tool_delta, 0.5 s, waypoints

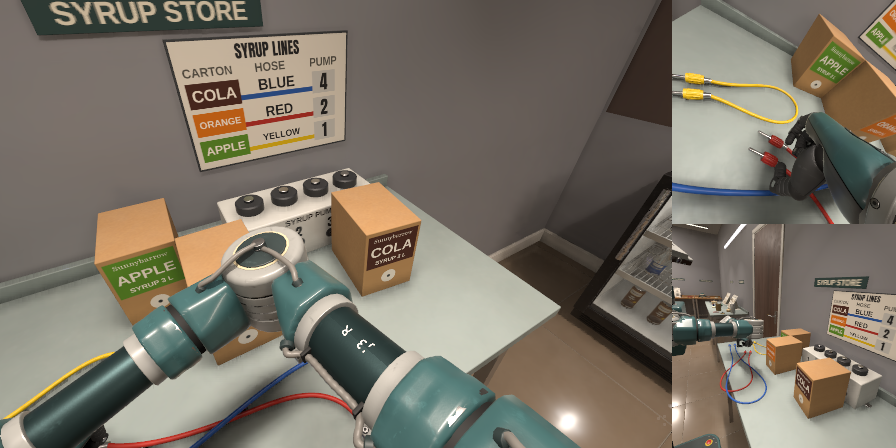R -354 504 141, -9 100 -2, -16 0 99, 17, tips 17 24 106, 17 69 107, 6 44 74, -10 40 66, -21 39 60. Base. Head -30 36. Camera 1415, 0 59 81, 100 0 0

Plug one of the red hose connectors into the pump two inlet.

R498476521501500497529t499480518i498517518m500500500r499500500l500500500 B500500500
